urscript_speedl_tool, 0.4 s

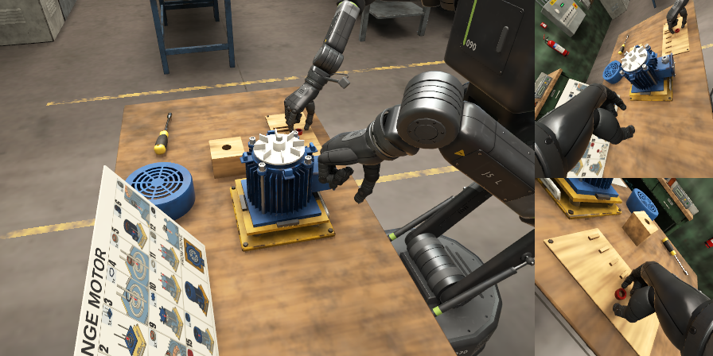R 91 679 1058, 0 100 0, -85 0 -52, 21, tips 15 21 124, 15 72 125, 6 43 75, -10 40 66, -21 39 60. L 125 439 501, 0 100 0, 73 0 -69, 21, tips 15 -21 124, 15 -72 126, 6 -43 74, -10 -40 66, -21 -39 59. Base. Camera 702, -1 64 77, 100 1 0

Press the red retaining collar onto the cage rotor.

speedl(in_tool([0.000, 0.000, 0.000, 0.00, 0.00, 0.00]), a=5) # right
rq_move(224) # right
set_thumb([0.001, 0.023, -0.003]) # right
set_index([0.001, -0.023, -0.002]) # right
set_middle([0.002, 0.000, -0.005]) # right
set_ring([0.000, 0.000, -0.003]) # right
set_little([0.000, 0.000, -0.003]) # right
speedl(in_tool([0.000, 0.000, 0.000, 0.00, 0.00, 0.00]), a=5) # left
rq_move(197) # left
set_thumb([0.000, 0.000, 0.000]) # left
set_index([0.000, 0.000, 0.000]) # left
set_middle([0.000, 0.000, 0.000]) # left
set_ring([0.000, 0.000, 0.000]) # left
set_little([0.000, 0.000, 0.000]) # left
set_base([0.000, 0.000, 0.000])
